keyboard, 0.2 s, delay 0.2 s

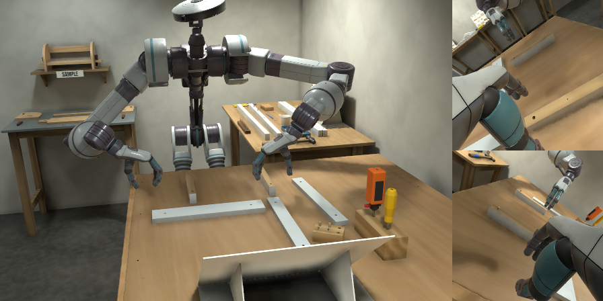R -327 622 1530, 14 99 2, 98 -14 16, 50, tips 22 22 153, 30 93 155, 6 93 154. L 166 615 1573, 0 100 0, 99 0 16, 108, tips 22 5 153, 30 -121 156, 6 -125 155. Base. Camera 1496, -1 31 95, 100 3 0

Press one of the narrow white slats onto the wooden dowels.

R> x1 L> f15 s1 x30 thumb 0 -7 0 index 0 7 0 middle 0 7 0
